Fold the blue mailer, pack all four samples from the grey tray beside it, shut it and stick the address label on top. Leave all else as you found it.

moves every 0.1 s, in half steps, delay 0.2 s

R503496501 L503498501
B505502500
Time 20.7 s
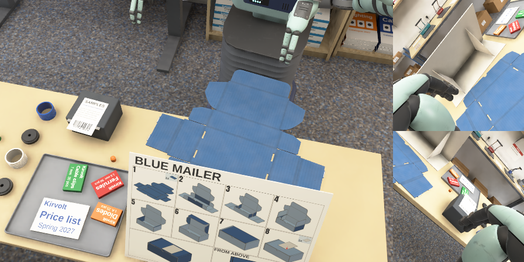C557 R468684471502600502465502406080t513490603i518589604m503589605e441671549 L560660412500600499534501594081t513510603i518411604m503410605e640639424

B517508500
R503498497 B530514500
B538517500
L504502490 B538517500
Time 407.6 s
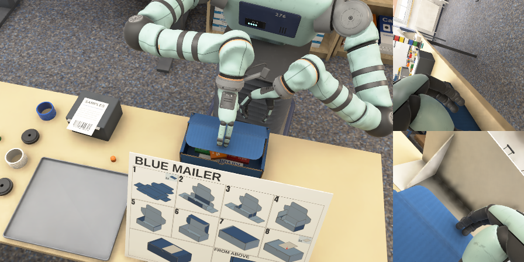C557 R525697376502600503476503403071t512497605i518581606m503581605e469671435 L549720403488593464595500469039t512487605i518435605m503435605e637716396

L465502504t500511500i500489500m500489500
L452506505t500515500i500485500m500485500e450514499
L450506506t500517499i500483499m500483500
Rm500500501 L458504504t501514498m500486500
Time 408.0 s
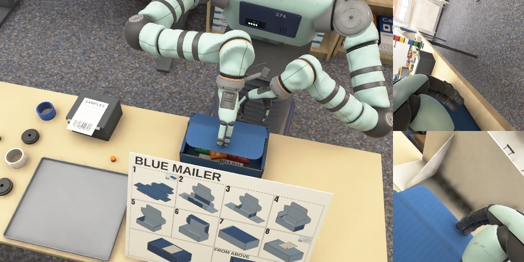C557 R525697376502600503476503403071t512497605i518581606m503581605e469671435 L545721404488593465595501469049t512491605i518430606m503430605e633716395

L468502501i500492499m500491500
L475502497
L481500495t500502500
L484498494
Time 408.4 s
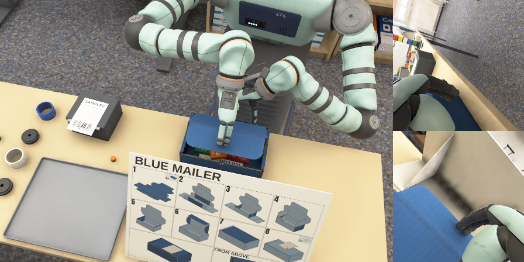C557 R525697376502600502476503403071t512497605i518581606m503581605e469671435 L536722404488593465595500469081t513508603i518412604m503412605e624717395

L484498494
L487500495
L491500495
L495498498
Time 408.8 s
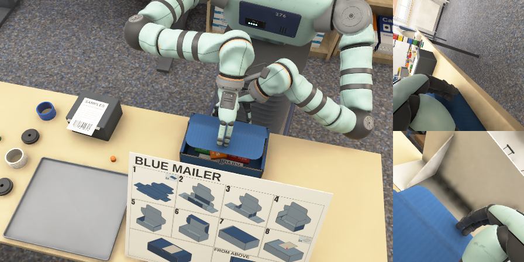C557 R525697376502600502476503403071t512497605i518581606m503581605e469671435 L532723402488593465595500469081t513511603i518411604m503410605e620718395

hold
hold
hold
R502504504500498500500
R502510506
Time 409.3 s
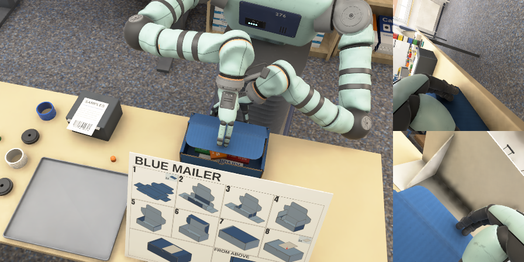C557 R525697376502600502476503403071t512497605i518581606m503581606e469671435 L531723401488593465595501469081t513510603i518411604m503411605e619718395

R502512506
R501512508m501500500
R501512508
R501512508 Lm500500499
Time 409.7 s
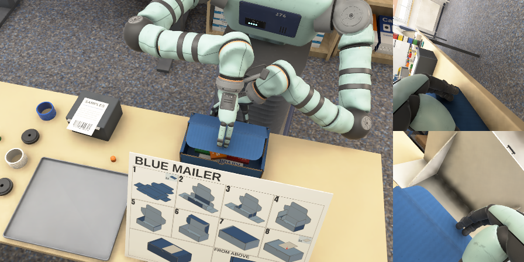C557 R526699376501600502477503403071t512497605i518581606m503581605e468672435 L531723401488593465595501469081t513510603i518411604m503411605e619718395

R502512510
R502510510m500499500
R502510510i499498500
R502512510 Lm500500501
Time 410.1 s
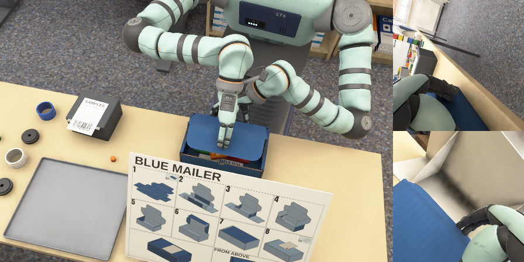C557 R526702378502600502477502403072t512497605i518582605m504582605e467674435 L531723401488593465595501469081t513511603i518411604m503411605e619718395

R501514513m500498500
R501514513i500497500
R499510509m499497500
Ri500496501
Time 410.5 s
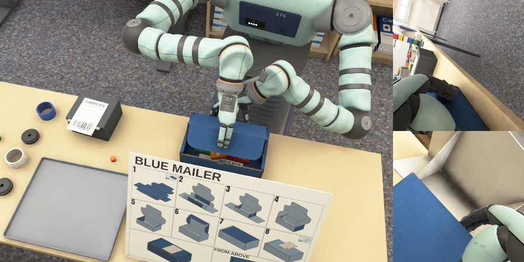C557 R526704379502600502477502403072t512497605i518583605m504583605e467675436 L531723401488593465595501469081t513510603i518411604m504410605e619718395

Rm499496500
L500498500
Ri499496501 Lm499500500
Ri499496501 Lt499500500
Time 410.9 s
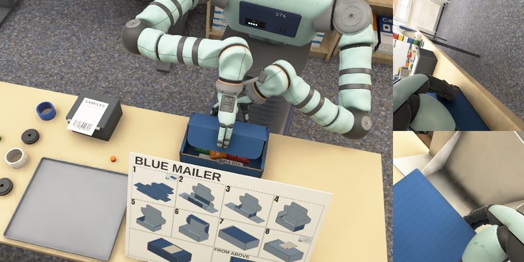C557 R526706380502600502477502403072t512497605i518582605m503582605e466676436 L531723401488593465595501469081t513510603i518411604m504410605e619718395

R502502504i500495501
R504508505m500496501
R504512505
R503514503
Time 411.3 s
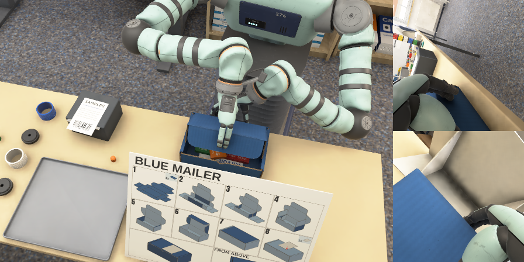C557 R526706380502600502477502403071t512497605i518581605m503581605e466676436 L531723401488593465595501469081t513510603i518411604m504410605e619718395

R503514501i500496500
R502514499504500498500 Lt498500499
R501512497506500500500 Lm498500499
R501512497510500498500
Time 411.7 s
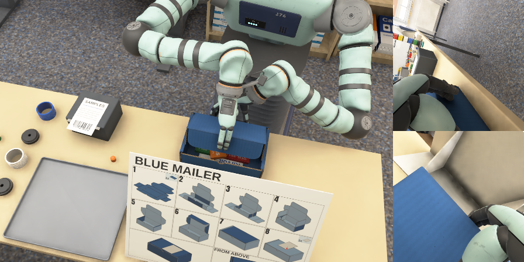C557 R526708380501600502477502403070t512497605i518581605m503581605e466678436 L531723401488593465595501469081t513511603i518411604m504410605e619718395

R498512496514500496500 Lt496500500m498501500
R498512496516500496500t501501500m500498500
R498512496516500496500i500498501 Lt497500500
R498510496518500497500t501502500 Lt498500500
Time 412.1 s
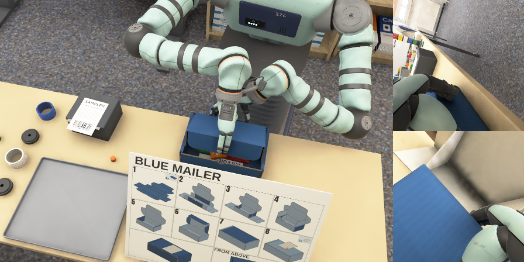C557 R526711379503600507477508403070t512497605i518580605m503580605e468679435 L531723401488593465595501469081t513511602i518411604m504410605e619718395

R499508498514500498500m500499500
Rt500503500
Ri500498500 Lt498500499
Lt498499499
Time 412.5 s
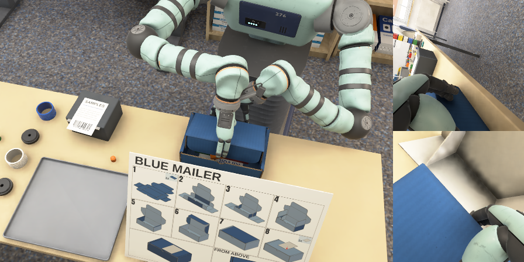C557 R526713378506598521477521405071t513496604i518580606m503580605e470679434 L531723401488593465595501469081t513511603i518411604m503410605e619718395

Rt500503500
Lt496498500
Lt496497501
Lt496496501m499501501
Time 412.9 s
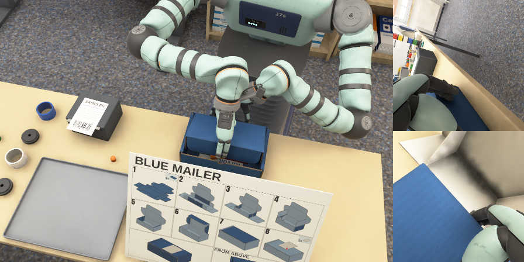C557 R526713378506598521477522405071t513497604i518580605m503580605e470679434 L531723401488593465595501469081t513511602i518411604m503410605e619718395

Rt500503500 Lt497496501
Rt500503501 Lt498496501
Lt498496500
Lt498496500
Lm500501500
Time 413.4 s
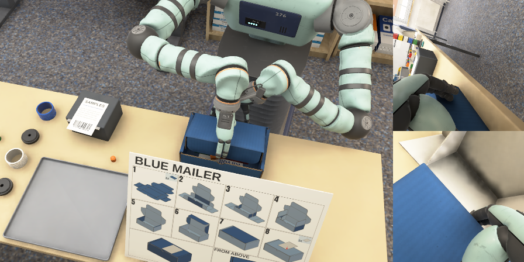C557 R526713378506598521477522405071t513497604i518581605m503581605e470679434 L531723401488593465595501469081t512507604i518411604m503410606e619718395

R501500502498500501500 Lt498498500
R500500500494500500500 Lt499498500
R499502498492500501500t501504501 Lt499499500
R500504500490500502500m501499500
R502504499488500503500 Lt499500500
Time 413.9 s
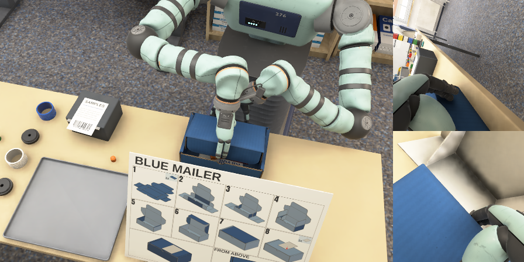C557 R526713378505598518477519405072t512496604i518581605m503581605e469679434 L531723401488593465595501469081t513505603i518411604m503410606e619718395

R502504499488500503500t501508501e498522501
Rm500498500
R501504502t501510502
Lm500501499
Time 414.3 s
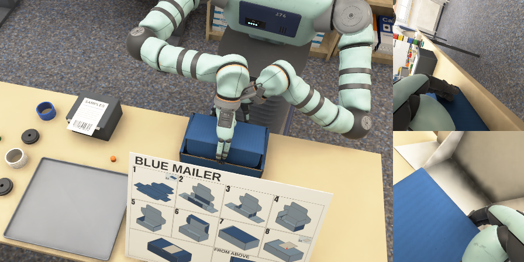C557 R526714377504599512477512404074t512494604i518581605m504581605e469681434 L531724401488593465595501469081t512505603i518411604m503410605e619718395

Rt502511502
Rt502512502i500497501 Lt499500500
R501504502t502512502 Lt500500499m499500500
Rt502513502
Rt501508501 Lt500501500
Rt501510501i500495500m499497500 Lt500504501
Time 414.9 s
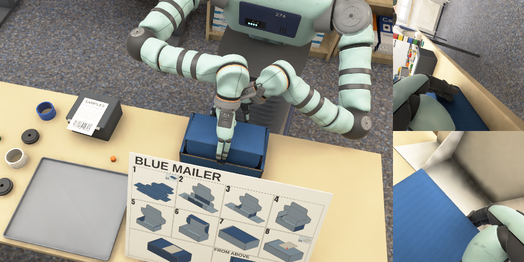C557 R526714377504599512477513404074t512495604i518581605m504582605e469682434 L531723401488593465595501469081t513505603i518411604m503411605e619718395

Rt501514502i500492501m500496500 Lt500504501m500500501
Rm500496500 Lt500503500
Rt501515502i500492501m500495500 Lt500503499
R500502500496500502500t501512502i500495501m500497500 Lm499500500
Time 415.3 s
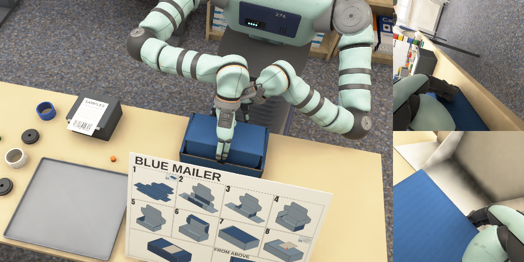C557 R526714377504599512477513404074t512495604i518581605m504581605e469682434 L531723401488593465595501469081t513508604i518411604m503411605e619718395

R499502498494500502500t501505501i500500501m500501500 Lt500501500m499499500
R499500498490500502500t501500501i500505500m500505500
R499500498490500502500t501499500i500505499m500505500
R501502497490500502500t501501501i500503499m500503500
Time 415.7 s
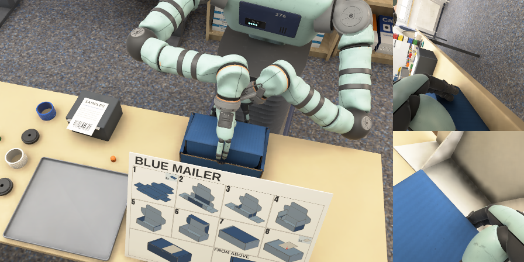C557 R526714377503599511477512403073t512494604i518580606m504580605e469682434 L531723401488593465595501469081t513511603i518411604m503411605e619718395

R502504499488500503500
R500506500488500503500t501504502i500501500
R500506500488500503500t502505502
R500506500488500503500i500499500
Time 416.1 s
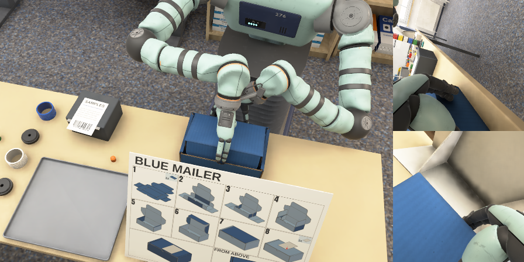C557 R526714376502600505477505403080t512490603i518585605m504585605e468683435 L531723401488593465595501469081t513511603i518411604m503410606e619718395

R500506500490500502500t502506502
R500504500492500501500t502506502
Rt502507502
hold
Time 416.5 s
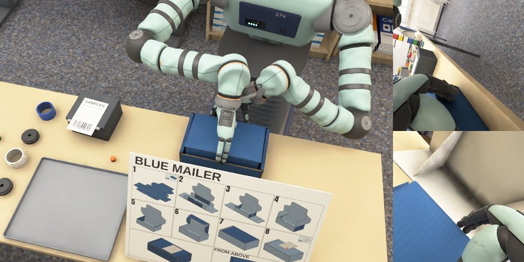C557 R526715375501600498477498403080t512491604i518585605m504586605e467685435 L531723401488593465595501469081t513511603i518411604m503410606e619718395

Rt502507502 Lm500500499
hold
R500496500500500500500 L508496508501500497500e502504504
R502486499503500501500t503507502 L520494517503500497500
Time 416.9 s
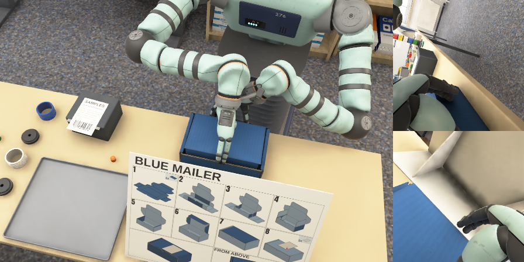C557 R526715375501600497477497403080t512492604i518585605m504586605e467685436 L531723401488593465595501469081t513511603i518411604m503410605e619718395

R503482501504500500500 L530492520505498496500
R502484506504500498500t500501500 L536490518504498494500m500500501
R502486510506500498500t499496499 L538484514507498495500
R503486512508500499500t498495499 L541480509512496497500
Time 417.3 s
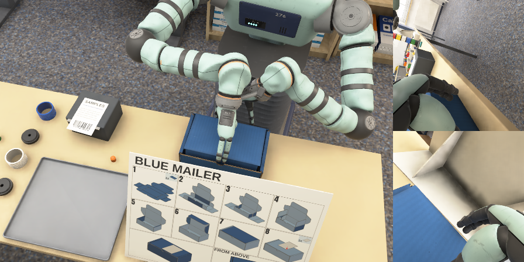C557 R526714375501600499477499403074t514498606i518585605m504586605e468683435 L534723404490594466595499470081t513510603i518411604m503410605e621717395

R504490516510500498500 L545474503514496498500
R503494518510500498500 L550470501514496498500
R501494517508500499500 L552468500514496496500e547476498
R501494513508502499500 L549468497514496496500
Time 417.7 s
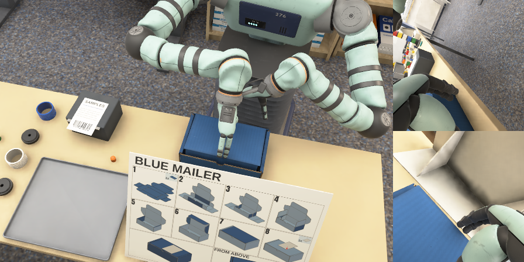C557 R526711377502600505477505403078t513494605i518585605m504586605e468680435 L543719406493596473596499472081t513510603i518411604m503410606e629712393

R501498508506502498500 L552468495514496496500
R500502506504500498500 L558466498514496496500
R500506506504498498500 L558466498514496496500
R502506506504500498500 L552466495514496496500e546476511
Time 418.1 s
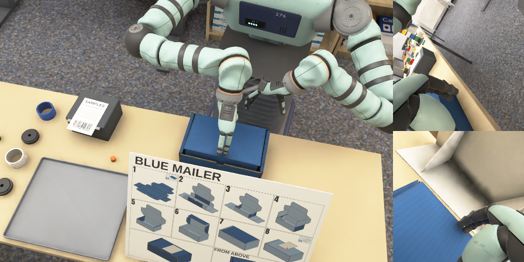C557 R527711380504599511476511404079t513494604i518585605m504586605e468679435 L557712405495599484597500475081t513510603i518411604m503410606e641706393

R500508504m500499500 L539472495512498497500
R497508503 L524480494507498497500
R499508503 L516486496507500497500
R501508502m500498501 L513488499506500498500
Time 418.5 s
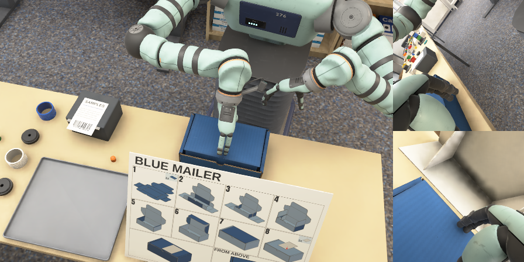C557 R527713381504599513477513404079t513494604i518585605m504587605e468680435 L567705404497600493597501477081t513510603i518411604m503410606e651700395

R502508504 L509490501506500498500
R500508504m500498501 L508490499
R500508504 L506494500504500498500
R500508504 L504496500506500500500
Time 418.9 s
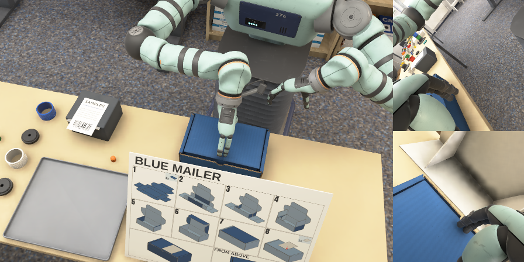C557 R527715381504599513476513404079t513494604i518585605m503586605e468681435 L569703403499600497597500477081t513510603i518411604m503410606e654697396

R499506503m500497500
hold
hold
hold
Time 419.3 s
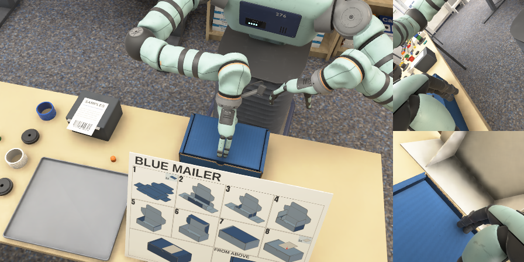C557 R527716381504599512477513404079t513494604i518585605m503586605e467682435 L570703403499600500597501477081t513510603i518411604m503410606e655697396

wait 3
L498498501
hold
hold
R500488504
R499474503504500500500m500497501
R494464502504500500500m500500501
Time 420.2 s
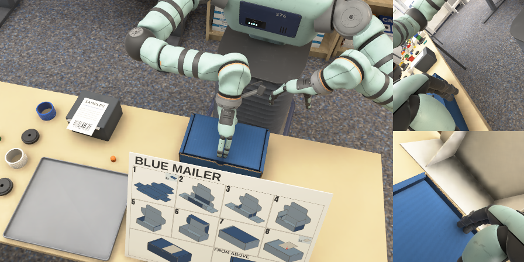C557 R527716381504599512477513404079t513494604i518585605m504585605e467682435 L570703403499600500597501477081t513510603i518411604m503410606e655697396

R490462506506500498500m500502500 L500496504
R472460512509500496500
R450458516514502496500
R431460520514502496500e464484528
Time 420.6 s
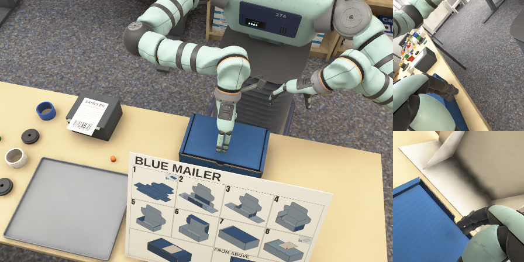C557 R525709381505599516477517404078t513494604i518585605m504584606e467677435 L570703403499600500597501477081t513510603i518411604m503410606e655697396

R419464523516500496500
R414472527516500498500
R417480528518502497500
R418486528520502496500
